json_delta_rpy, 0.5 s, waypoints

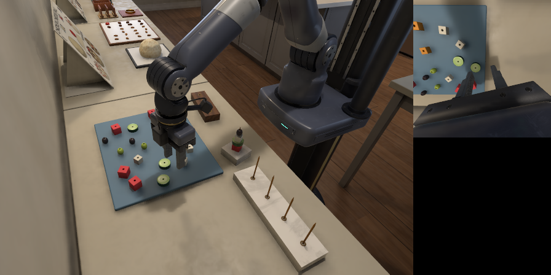R 575 125 121, -1 0 -100, -29 96 0, 41. Base. Camera 714 554 590, -35 -66 -66, -90 43 5

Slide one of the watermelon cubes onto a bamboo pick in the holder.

{"arm": {"position": {"x": 96.7, "y": -38.0, "z": -30.8}, "rotation": {"roll": -0.1, "pitch": 0.0, "yaw": 5.5}, "grip": 0.41}}
